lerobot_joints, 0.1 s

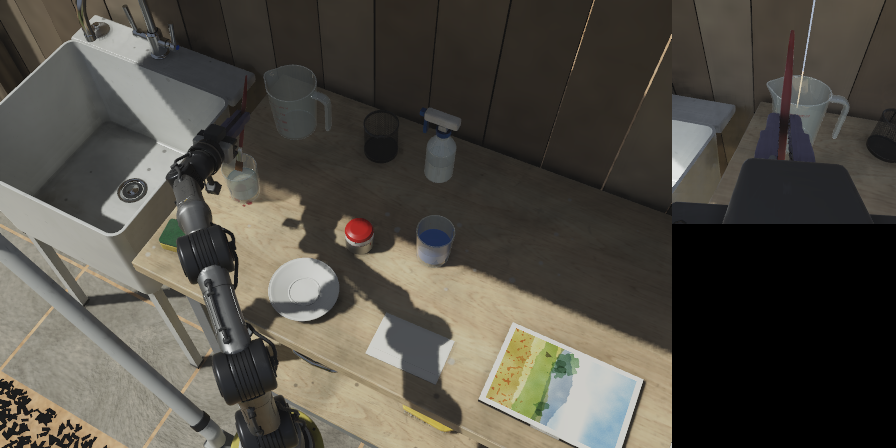R joints -49 9 50 63 -105 41 123, 531 385 200, 96 14 -26, 14 -99 0, 8. Camera -235 -322 1293, 47 30 -83, 48 -88 -5
{"j1.pos": -49.3, "j2.pos": 9.4, "j3.pos": 49.8, "j4.pos": 63.2, "j5.pos": -105.3, "j6.pos": 41.1, "j7.pos": 122.8, "grip.pos": 11}

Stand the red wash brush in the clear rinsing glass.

{"j1.pos": -49.5, "j2.pos": 9.3, "j3.pos": 50.6, "j4.pos": 63.1, "j5.pos": -105.9, "j6.pos": 41.4, "j7.pos": 123.7, "grip.pos": 8}
